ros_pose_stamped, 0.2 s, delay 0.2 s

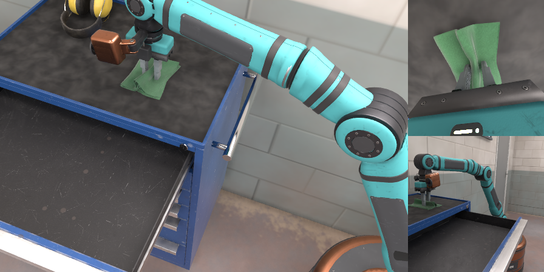R 925 -183 975, 0 0 -100, -100 -1 0, 24. Camera 578 506 1667, 16 -61 -78, -94 -34 7
pose: {position: {x: 0.9252, y: -0.1834, z: 0.9755}, orientation: {x: -0.709, y: 0.705, z: 0.001, w: 0.001}}
gripper: {position: 0.0242}

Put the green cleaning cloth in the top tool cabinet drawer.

pose: {position: {x: 0.9251, y: -0.1814, z: 0.9735}, orientation: {x: -0.709, y: 0.705, z: 0.002, w: 0.001}}
gripper: {position: 0.0070}
